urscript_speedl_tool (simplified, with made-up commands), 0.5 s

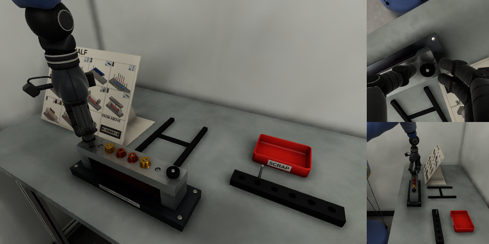R -250 309 431, 0 100 0, -54 0 84, 38, tips 0 -31 176, 15 29 178, -15 30 178. Base. Camera 435, 0 54 84, 100 1 0

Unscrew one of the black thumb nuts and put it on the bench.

speedl(in_tool([-0.001, -0.003, 0.000, 0.00, 0.00, 0.72]), a=5)
rq_move(239)
set_thumb([0.000, 0.032, 0.001])
set_index([0.000, -0.032, 0.001])
set_middle([0.000, -0.032, 0.000])
set_base([0.000, 0.000, 0.000])
